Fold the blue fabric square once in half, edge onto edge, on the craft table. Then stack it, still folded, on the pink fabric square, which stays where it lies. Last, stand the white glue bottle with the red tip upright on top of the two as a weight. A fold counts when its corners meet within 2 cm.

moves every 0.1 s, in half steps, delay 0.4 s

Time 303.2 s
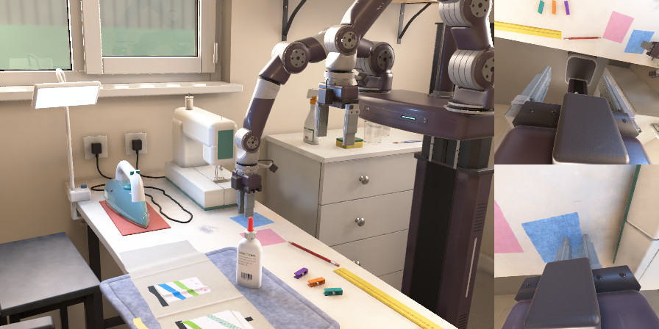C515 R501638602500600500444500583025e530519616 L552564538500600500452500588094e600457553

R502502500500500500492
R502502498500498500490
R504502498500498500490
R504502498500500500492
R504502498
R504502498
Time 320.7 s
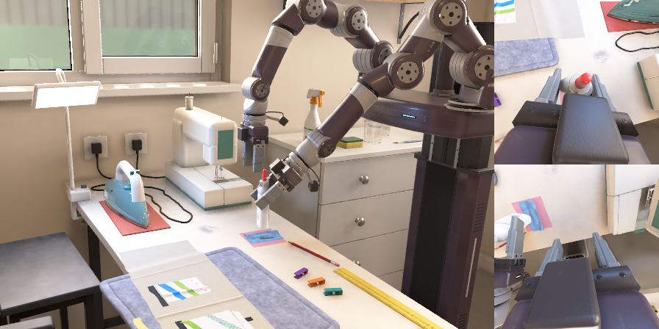C515 R505600598500600500458500591060e539484617 L508613559429570488483500599056e598522567

hold
hold
hold
L502498498
hold
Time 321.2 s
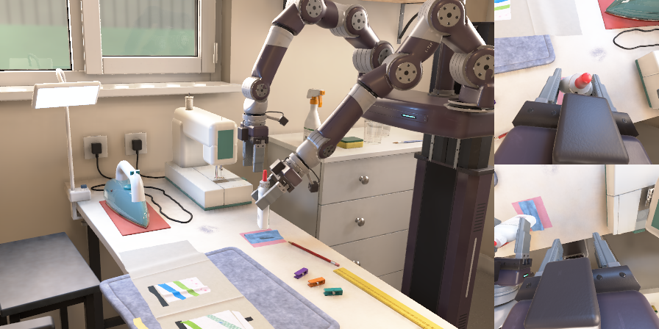C515 R505599598500600500458500591060e539484617 L508613561429570488483500599056e597523568

hold
hold
Re496502500 L502514500e494516499
L502530500e488524499
Re498502500 L504532500e490524499
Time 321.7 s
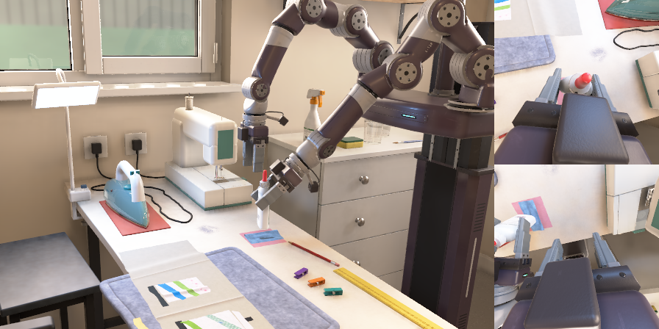C515 R505599598500600500458500591060e539484617 L508613561429570488483500599056e597523568

L504522500e490516499
Re496502500 L502514500e492512499
L504514500e490510497
L502506500500502502500e490504497
L504504500
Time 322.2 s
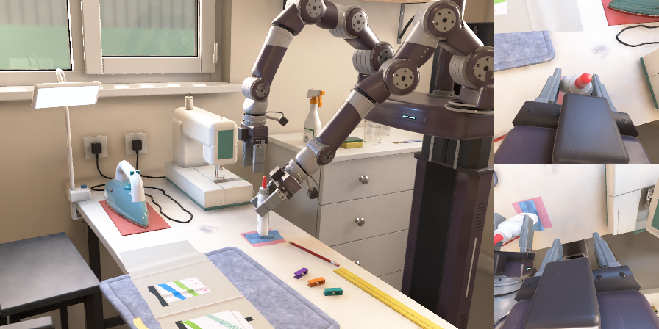C515 R505600598500600500458500591060e539484617 L508619561429570488483500599056e596527568

hold
hold
hold
L502502500
L502504500
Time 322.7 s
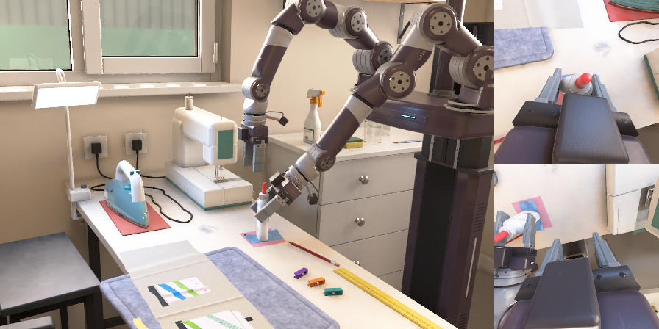C515 R505599598500600500458500591060e539483617 L508622561429569488484500599056e594528567

hold
hold
L502500500500500500510e492496499
Re500500498 L504498500500500500524e488490499
L502498500e494496499
